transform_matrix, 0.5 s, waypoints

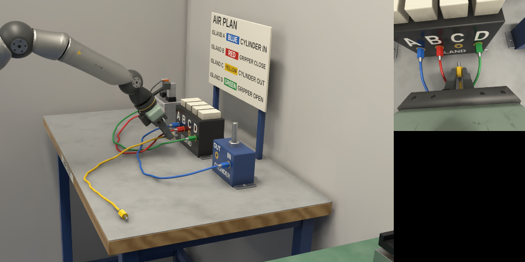R 805 -3 63, 57 0 -82, 0 -100 0, 14. Camera 215 -1572 626, 38 87 -31, 92 -39 3
matrix: 0.820 0.004 0.573 0.805 0.003 -1.000 0.002 -0.003 0.573 0.000 -0.820 0.063; gripper: 0.014

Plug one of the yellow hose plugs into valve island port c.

matrix: 0.826 0.004 0.563 0.847 0.005 -1.000 0.000 -0.006 0.563 0.003 -0.826 0.067; gripper: 0.000
